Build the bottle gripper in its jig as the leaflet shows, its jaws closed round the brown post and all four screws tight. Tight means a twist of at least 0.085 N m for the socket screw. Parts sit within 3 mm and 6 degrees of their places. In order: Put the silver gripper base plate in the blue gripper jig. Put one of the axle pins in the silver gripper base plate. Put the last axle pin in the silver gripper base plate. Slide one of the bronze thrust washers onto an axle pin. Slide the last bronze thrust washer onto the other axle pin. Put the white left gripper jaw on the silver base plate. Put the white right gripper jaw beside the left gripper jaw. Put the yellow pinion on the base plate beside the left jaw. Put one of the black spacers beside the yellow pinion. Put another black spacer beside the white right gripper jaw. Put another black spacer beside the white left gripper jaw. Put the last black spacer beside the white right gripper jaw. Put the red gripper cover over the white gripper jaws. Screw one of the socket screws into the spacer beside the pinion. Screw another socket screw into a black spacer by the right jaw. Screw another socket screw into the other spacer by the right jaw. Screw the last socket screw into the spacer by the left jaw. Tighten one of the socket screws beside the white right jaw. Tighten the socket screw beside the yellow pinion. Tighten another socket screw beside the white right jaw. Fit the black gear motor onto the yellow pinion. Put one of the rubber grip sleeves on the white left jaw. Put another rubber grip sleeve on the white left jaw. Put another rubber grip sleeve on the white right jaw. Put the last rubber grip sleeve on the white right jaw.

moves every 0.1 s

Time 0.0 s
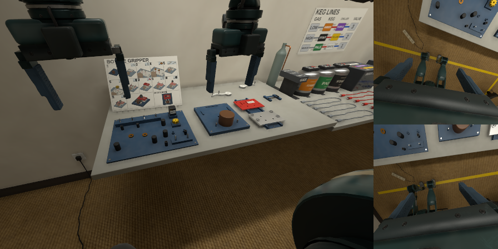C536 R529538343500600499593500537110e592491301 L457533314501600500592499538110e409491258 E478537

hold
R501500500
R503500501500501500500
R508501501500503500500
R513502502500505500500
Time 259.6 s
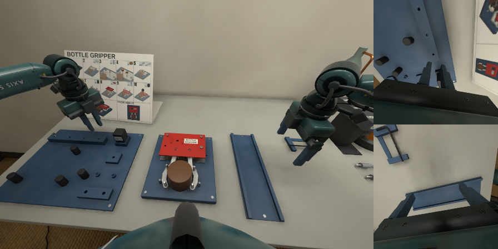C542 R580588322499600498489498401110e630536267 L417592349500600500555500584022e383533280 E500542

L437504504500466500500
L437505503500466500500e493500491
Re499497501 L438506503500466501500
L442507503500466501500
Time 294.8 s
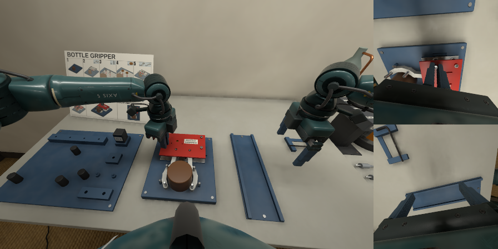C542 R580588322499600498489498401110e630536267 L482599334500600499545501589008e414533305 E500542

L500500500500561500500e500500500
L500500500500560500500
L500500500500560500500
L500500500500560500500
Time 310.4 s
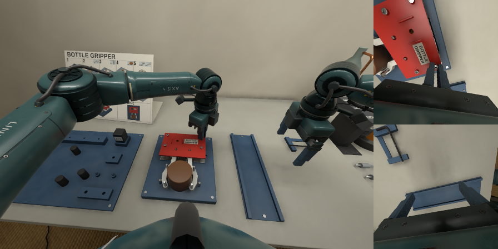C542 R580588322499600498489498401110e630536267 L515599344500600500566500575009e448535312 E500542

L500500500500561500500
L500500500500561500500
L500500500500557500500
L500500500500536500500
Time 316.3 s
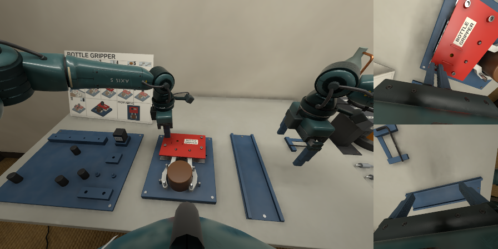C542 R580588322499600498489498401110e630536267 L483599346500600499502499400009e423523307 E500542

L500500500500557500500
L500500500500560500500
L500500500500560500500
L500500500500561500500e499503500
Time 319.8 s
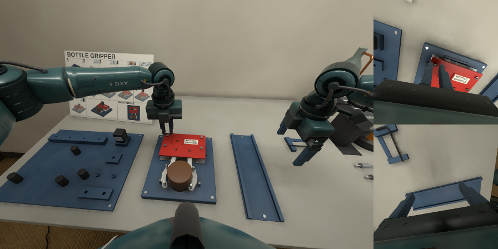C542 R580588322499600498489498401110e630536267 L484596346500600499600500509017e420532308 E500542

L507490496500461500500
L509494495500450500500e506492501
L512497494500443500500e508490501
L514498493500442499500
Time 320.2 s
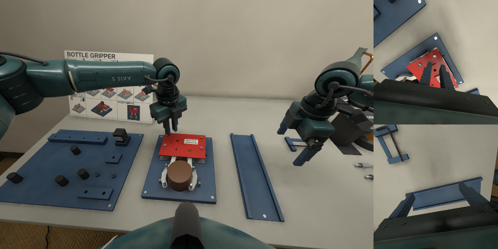C542 R580588322499600498489498401110e630536267 L487593345500600500575500567020e422528308 E500542

L515499492500441499500
L516499492500441500500
L517499492500442500500
L518499491500441500500
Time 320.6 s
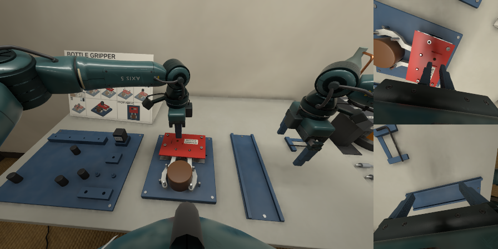C542 R580588322499600498489498401110e630536267 L495593341500600500487500599020e427526309 E500542

L518500491500441499500
L518500491500441499500e514491501
L518500491500441500500e516491501
L517500491500441500500e517491501
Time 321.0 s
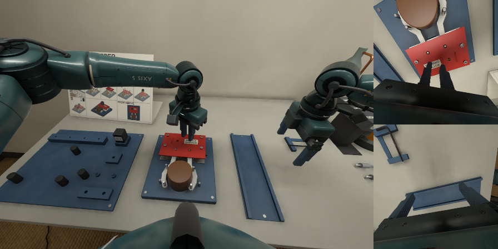C542 R580588322499600498489498401110e630536267 L503593337500600500416500553020e433523310 E500542

L516501491500441499500e515491500
L516501492500442499500
L514501493499441500500
L512501494499442500500
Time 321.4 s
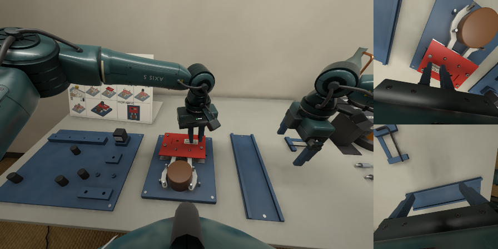C542 R580588322499600498489498401110e630536267 L509593334500600500405500470020e440520309 E500542

L510502494500441500500
L509502495500442500500
L508503496500444500500
L506504497500448500500
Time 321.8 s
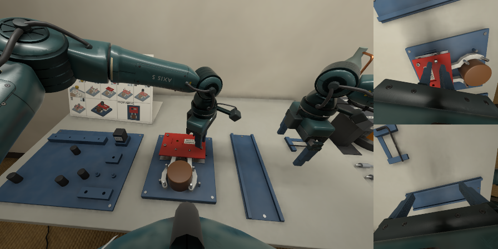C542 R580588322499600498489498401110e630536267 L513594332500600500458500409020e445517309 E500542

L504505498500461500500
L503505499500475500500
L502504499500488499500
L500503499
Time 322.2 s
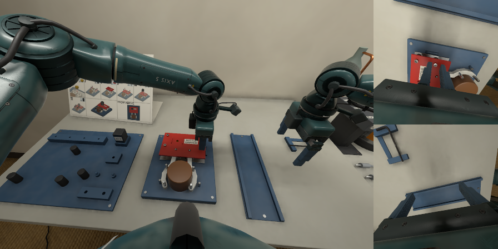C542 R580588322499600498489498401110e630536267 L514596331500600500490500400020e447516309 E500542

L499502500
hold
hold
hold
L500502500
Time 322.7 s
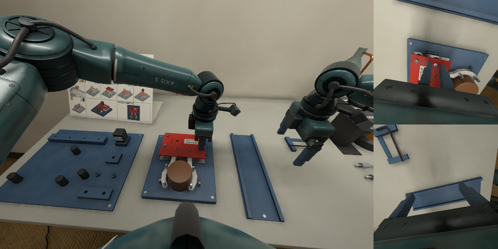C542 R580588322499600498489498401110e630536267 L514596331500600500490500401020e447517309 E500542

L500503500
L500505500
L500505501
L500505501
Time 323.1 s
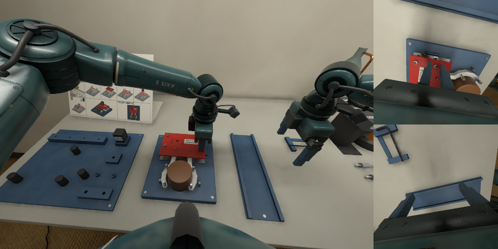C542 R580588322499600498489498401110e630536267 L514598332500600500490500401020e447517309 E500542

L500503500500500500480
hold
hold
hold
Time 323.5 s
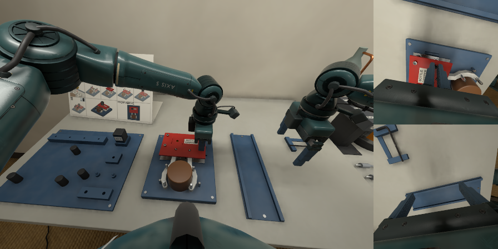C542 R580588322499600498489498401110e630536267 L514599332500600500490500401008e447518309 E500542

L500500500500504500500
L500500500500525500500
L500500500500547500500
L500500500500557500500
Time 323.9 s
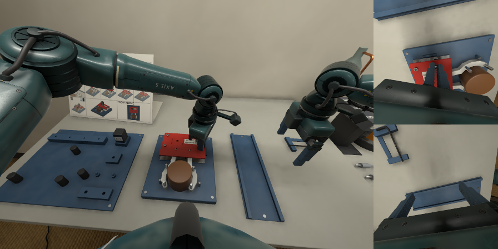C542 R580588322499600498489498401110e630536267 L514599331500600500446500416008e446520310 E500542

L500500500500560500500
L500500500500560500500e497505501
L500500500500561500500
L500500500500561500500
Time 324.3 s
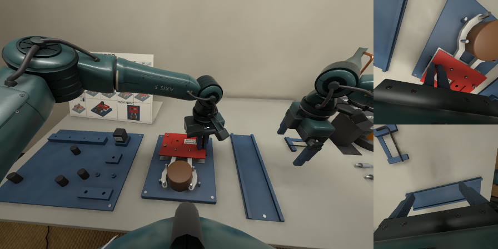C542 R580588322499600498489498401110e630536267 L514599331500600500401500489008e445523310 E500542

L500500501500561500500
L500500501500561500500
L500500500500561500500
L500500500500560500500
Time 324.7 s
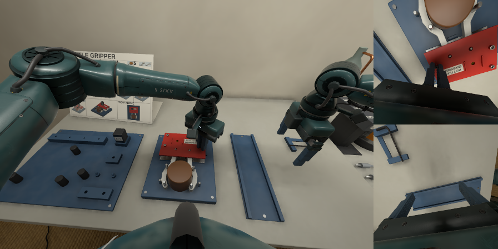C542 R580588322499600498489498401110e630536267 L514599331500600499430500571008e444527311 E500542

L500500500500560500500
L500500500500561500500
L500500500500562500500
L500500501500561500500
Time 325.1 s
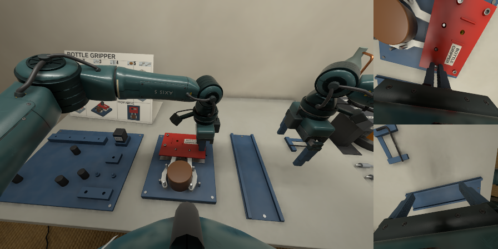C542 R580588322499600498489498401110e630536267 L514599331500600500500500600009e443529311 E500542

L500500501500561500500
L500500501500560500500e499501500
L500500500500561500500
L500500500500561500500
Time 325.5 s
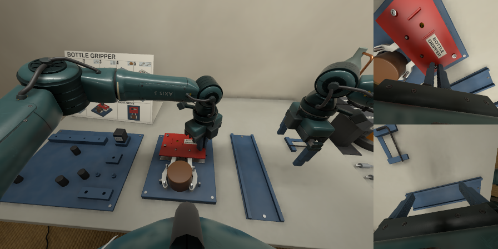C542 R580588322499600498489498401110e630536267 L514599332500600500585500553009e443531312 E500542

L500500500500561500500
L500500500500561500500
L500500500500557500500
L500500500500535500500
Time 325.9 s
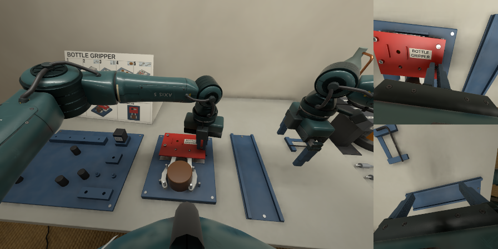C542 R580588322499600498489498401110e630536267 L514599332500600500596500473008e442533312 E500542

L500500500500514500500
hold
hold
L500500500500501500510
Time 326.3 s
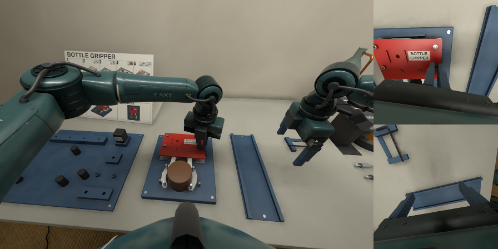C542 R580588322499600498489498401110e630536267 L514599332500600500595500468009e442533312 E500542

L500500500500501500508
L500500500500500500500
hold
L500499500
L500496500
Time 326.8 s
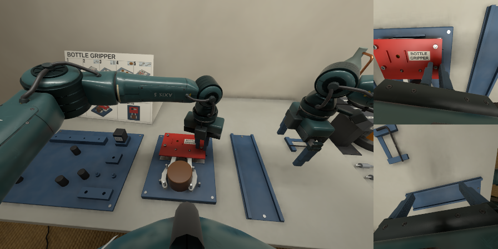C542 R580588322499600498489498401110e630536267 L514599332500600500595500468016e442533312 E500542

L498491500
L492484501500499500500
L484480503500498500500
L470483507500497500500
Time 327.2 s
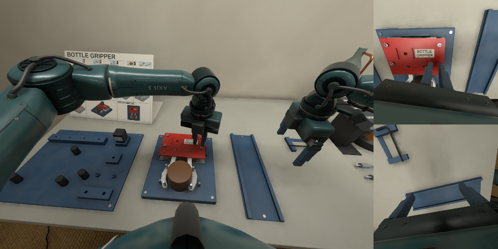C542 R580588322499600498489498401110e630536267 L510593332500600500595500470016e439530311 E500542

L456487511500495500534
L445492513500495500500
L439495513500495500500e451495486
L438497513499495501500
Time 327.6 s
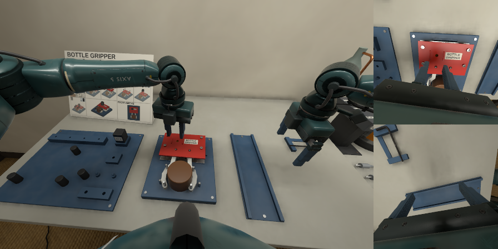C542 R580588322499600498489498401110e630536267 L492589336500600500597500475034e420528307 E500542

L438497514499494501500
L438499514500494500500
L437501514500495500500
L439503513500495501500
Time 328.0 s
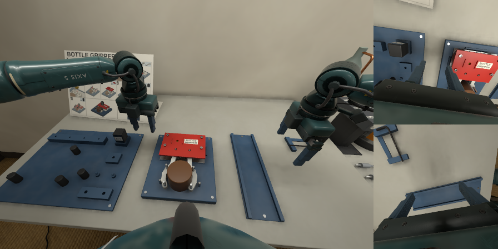C542 R580588322499600498489498401110e630536267 L461588343501600500599499484050e401528298 E500542

L443505513500495501500e473503480
L451507511500495500500e479502483
L462509509500495500500
L476510506
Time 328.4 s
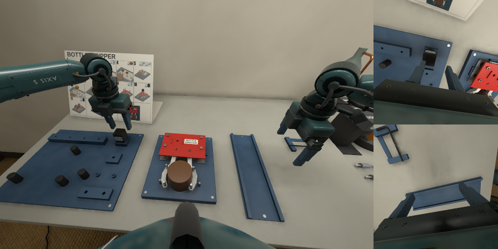C542 R580588322499600498489498401110e630536267 L440591347501600500600499492050e392530290 E500542

L488510503500498501500
L496507501
L499504500
L500502500
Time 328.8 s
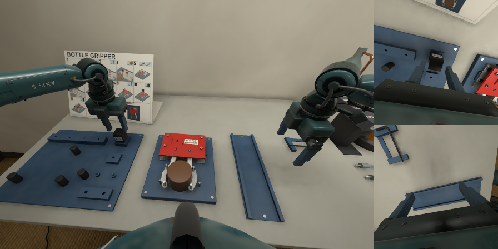C542 R580588322499600498489498401110e630536267 L437594348500600500600500494050e391532289 E500542

hold
hold
hold
L501504500
L501508500
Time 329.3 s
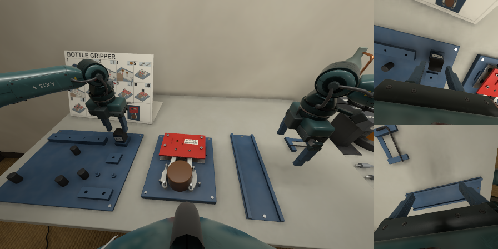C542 R580588322499600498489498401110e630536267 L437595348500600500600500493050e391532290 E500542

L500513500
L500514500
L500511500
L500507500
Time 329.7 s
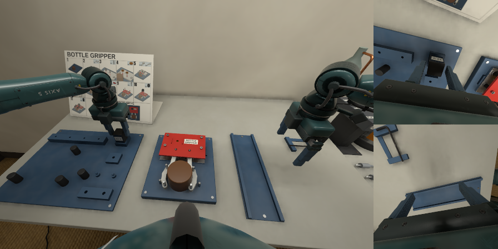C542 R580588322499600498489498401110e630536267 L437601348500600500600500493050e391534290 E500542

hold
L500501500500501500500
L500500500500501500460
L500500500500500500460
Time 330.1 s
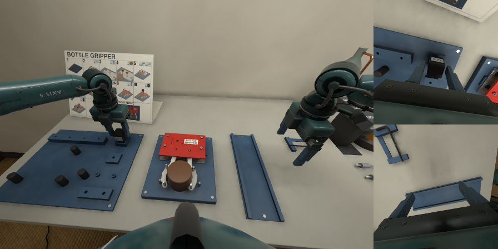C542 R580588322499600498489498401110e630536267 L437601348500600500600500493050e391535290 E500542

L500499500500500500460
L500499500500500500461
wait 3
L500500500
hold
hold
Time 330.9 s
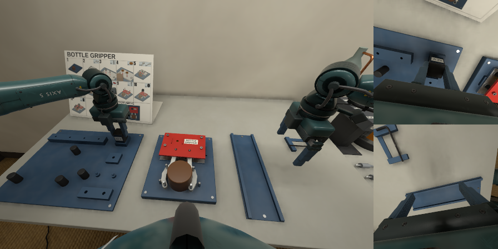C542 R580588322499600498489498401110e630536267 L437601348500600500600500493035e391535290 E500542

L500495500
L500489500
L500479500
L503472499
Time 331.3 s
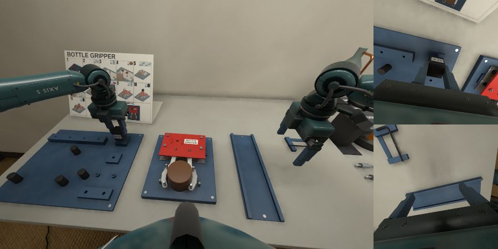C542 R580588322499600498489498401110e630536267 L437597348500600500600500493035e391533290 E500542

L519471497
L538476494
L552481492e525487519
L557485491500501500500e530487521
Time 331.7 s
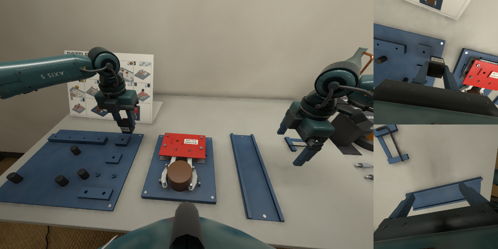C542 R580588322499600498489498401110e630536267 L451586346500600500600500493035e397528294 E500542

L560488491e535489522
L561490491
L560493491
L558495491500501499500
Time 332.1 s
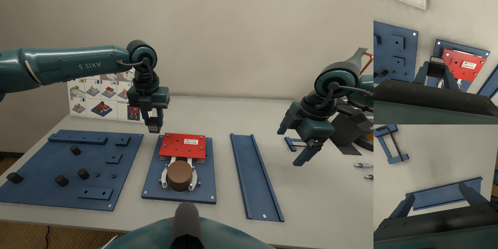C542 R580588322499600498489498401110e630536267 L474583343500600499600500492035e413524304 E500542

L547502493
L534508495
L518512498
L507512499
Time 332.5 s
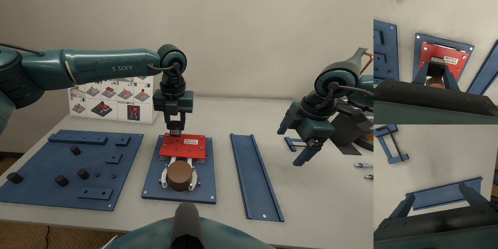C542 R580588322499600498489498401110e630536267 L492585340500600499600500491035e425526308 E500542

L501508500
L500504500
hold
hold
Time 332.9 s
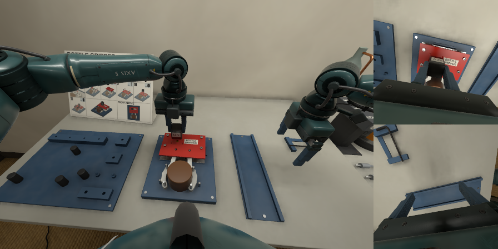C542 R580588322499600498489498401110e630536267 L493587340500600499600500491035e425527308 E500542

L500500500
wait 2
L500502499
L500504499
L500506500
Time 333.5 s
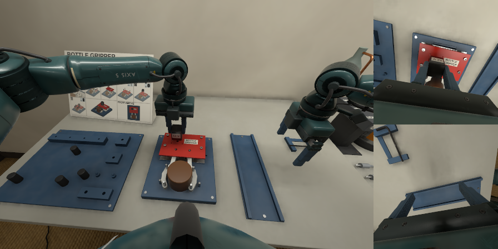C542 R580588322499600498489498401110e630536267 L493588340500600499600500491035e425527308 E500542

L500507500
L500507500
L500506500
L500505500
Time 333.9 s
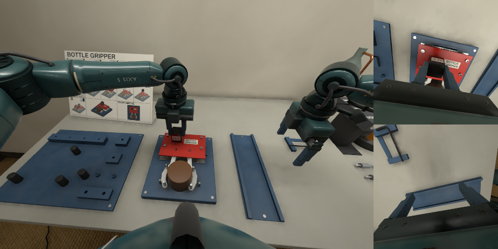C542 R580588322499600498489498401110e630536267 L493591340500600500600500491035e425529309 E500542

L500504499
hold
L500500500
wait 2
L500501500
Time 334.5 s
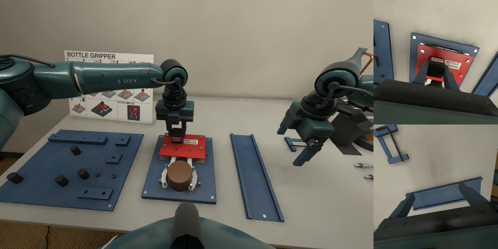C542 R580588322499600498489498401110e630536267 L493593340500600499600500491035e425530309 E500542

L500503500
L500505500
L500506500
L500509500
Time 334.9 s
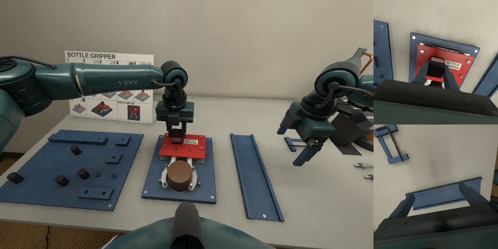C542 R580588322499600498489498401110e630536268 L493594340500600500600500491035e425530309 E500542

L500512500
L500514500
L500514500
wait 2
L500513500
L500512500
L500509500
